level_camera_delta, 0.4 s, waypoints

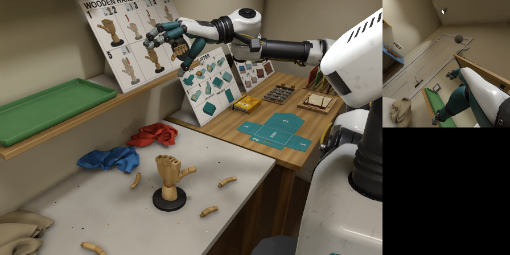R -58 240 738, -72 67 -18, -58 -72 -38, 96, tips 15 -12 123, 24 105 124, 6 106 125, -10 40 66, -22 39 60. Base. Camera 761, 0 50 87, 100 0 0

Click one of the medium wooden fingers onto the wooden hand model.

R531539525514491493500t500500500m499500500r500500500l500500500 B500500500
